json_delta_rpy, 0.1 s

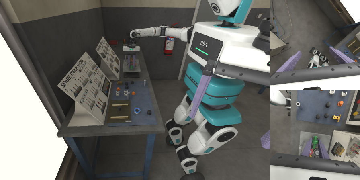R 435 -424 97, 0 0 -100, 100 -8 0, 27. L 306 378 323, 0 0 -100, 76 -65 0, 128. Base. Camera 532 523 542, -11 -80 -59, -99 13 1

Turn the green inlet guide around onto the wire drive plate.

{"right": {"position": {"x": 0.0, "y": 0.0, "z": -1.3}, "grip": 0.15}}
